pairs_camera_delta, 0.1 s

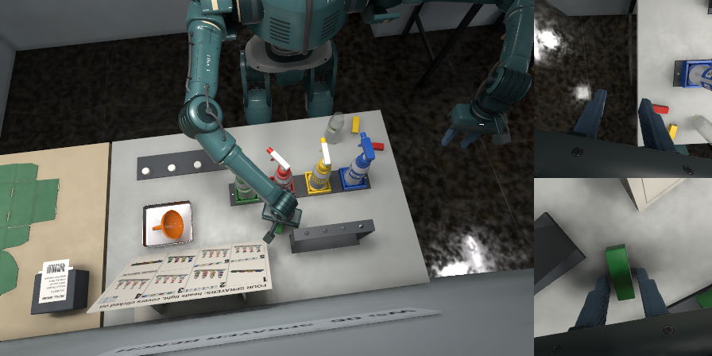R 45 140 1013, 1 33 94, -97 -23 9, 34. L 509 -98 844, 0 47 88, -99 -12 6, 40. Base. Camera 1021, -1 -34 -94

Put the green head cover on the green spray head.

R: position x=+1 y=+1 z=+4 | L: position x=+0 y=+0 z=+0 | base forward=+0 left=+0 turn_left=+0.0
